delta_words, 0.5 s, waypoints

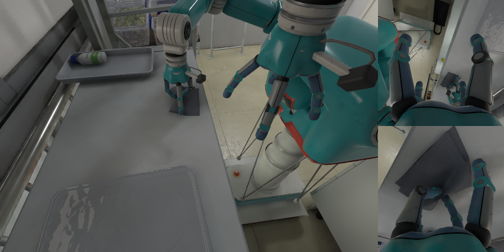R -41 391 460, 0 100 0, -99 0 -11, 1, tips 0 -7 120, 76 0 122, 0 7 120, -76 0 122. L 135 213 229, 0 100 1, -40 1 -92, 126, tips 0 73 123, 73 0 123, 0 -73 123, -73 0 123. Camera 1328, -1 77 64, 100 2 0

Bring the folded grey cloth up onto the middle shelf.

R left 11 down 1 near 1 tipaway 0 close 1t500509494i500500500m500485490r500500500 L right 0
